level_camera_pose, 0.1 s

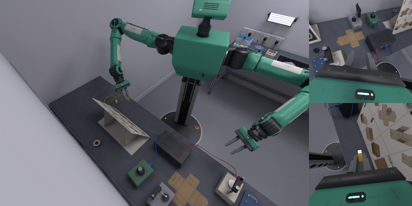R -206 820 777, 33 84 -44, -80 0 -61, 15. L 404 739 329, -67 71 -21, -29 0 96, 36. Base. Camera 1879, 0 75 66, 100 -1 0
R448705444533584456420500439015 L601685332433571479471500596036 B500500500

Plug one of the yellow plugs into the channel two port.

R458703435531585457419500441000
